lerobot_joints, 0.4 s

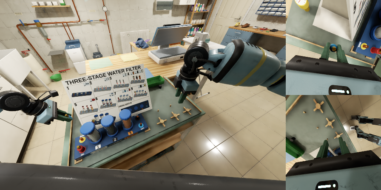R joints 113 36 -88 101 -85 94 149, 479 -156 1058, 0 0 -100, -99 -12 0, 34. L joints 100 89 -96 113 99 -57 -35, 407 420 945, 24 -33 -91, -80 -59 0, 22. Torso joints 472. Base. Head 3 45. Camera 151 4 1394, 71 4 -71, 5 -100 0
{"right_j1.pos": 113.1, "right_j2.pos": 35.9, "right_j3.pos": -87.7, "right_j4.pos": 101.1, "right_j5.pos": -84.7, "right_j6.pos": 94.4, "right_j7.pos": 148.9, "right_grip.pos": 31, "left_j1.pos": 100.1, "left_j2.pos": 89.4, "left_j3.pos": -95.9, "left_j4.pos": 112.9, "left_j5.pos": 98.6, "left_j6.pos": -57.1, "left_j7.pos": -34.8, "left_grip.pos": 20, "t1.pos": 471.5, "forward.pos": 0.0, "left.pos": 0.0, "turn_left.pos": 0.0, "pan.pos": 3.0, "tilt.pos": 44.9}

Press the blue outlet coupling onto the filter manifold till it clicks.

{"right_j1.pos": 113.0, "right_j2.pos": 35.9, "right_j3.pos": -87.7, "right_j4.pos": 101.1, "right_j5.pos": -84.8, "right_j6.pos": 94.4, "right_j7.pos": 148.8, "right_grip.pos": 31, "left_j1.pos": 106.6, "left_j2.pos": 91.4, "left_j3.pos": -84.5, "left_j4.pos": 121.8, "left_j5.pos": 95.1, "left_j6.pos": -69.5, "left_j7.pos": -6.8, "left_grip.pos": 13, "t1.pos": 471.5, "forward.pos": 0.0, "left.pos": 0.0, "turn_left.pos": 0.0, "pan.pos": 3.0, "tilt.pos": 44.9}
